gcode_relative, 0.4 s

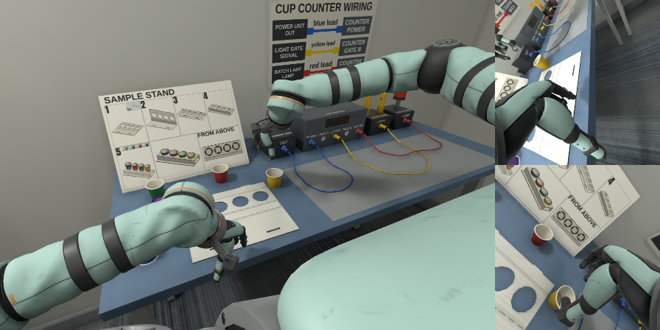R 590 -70 123, 0 0 -100, 100 -3 0, 37, tips 13 6 95, 13 73 96, 5 37 62. L 373 106 30, -3 8 -100, -61 79 8, 61, tips 13 11 103, 13 -89 104, 5 -36 62. Base. Camera 53 185 444, 80 -31 -51, -38 -93 -4

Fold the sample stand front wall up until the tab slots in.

T1 G91 G1 X0.0 Y0.3 Z0.0 A0.0 B0.0 C0.0 S36.5
T2 G91 G1 X-2.1 Y2.8 Z-0.1 A-0.2 B1.8 C1.9 S60.4
